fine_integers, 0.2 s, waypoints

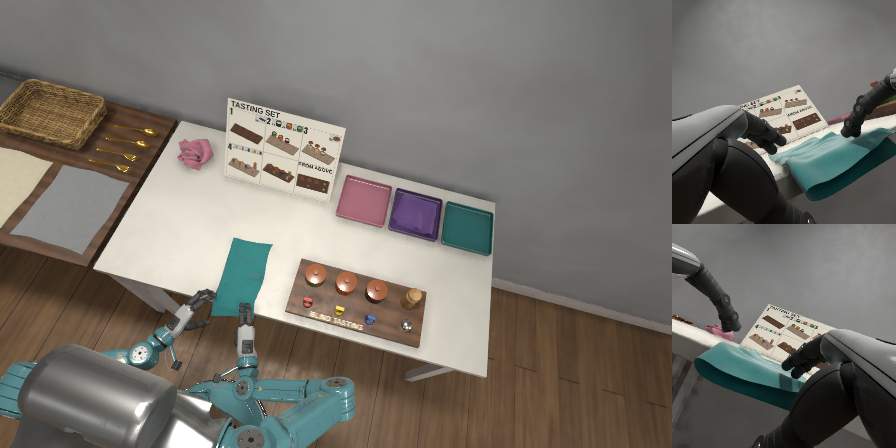R 398 -52 801, 61 47 -64, 72 0 69, 90, tips 15 -6 124, 21 99 126, 4 99 125. L 400 52 823, 61 -48 -64, -72 0 -69, 90, tips 15 6 124, 21 -99 126, 4 -99 125. Base. Camera 186 -311 2051, 46 4 -89, 26 -96 10
39850,-5219,80100,16950,20700,12273,8982,1504,-571,12429,2096,9896,12560,412,9925,12539,39976,5161,82328,-16907,20790,-12339,9049,1482,605,12421,2127,-9939,12570,420,-9949,12548,0,0,0

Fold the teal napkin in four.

39922,-5221,80122,16947,20687,12273,9010,1520,-571,12499,2094,9903,12557,415,9931,12533,39974,5159,82318,-16910,20791,-12342,9032,1489,610,12418,2121,-9962,12564,421,-9943,12554,1,-3,0
